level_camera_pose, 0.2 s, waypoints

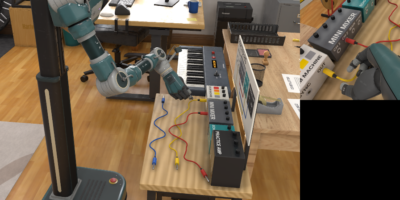R 193 768 1430, 66 72 22, 14 17 -97, 13, tips 15 27 124, 15 67 125, 6 44 74, -10 41 66, -21 39 60. Base. Camera 832, 1 49 87, 100 -2 0
R548692607566572522514517403013t500500500i500500500m500500500r500500500l500500500 B500500500

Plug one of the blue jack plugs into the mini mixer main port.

R542690607563571532532514406014m500500499l500500499
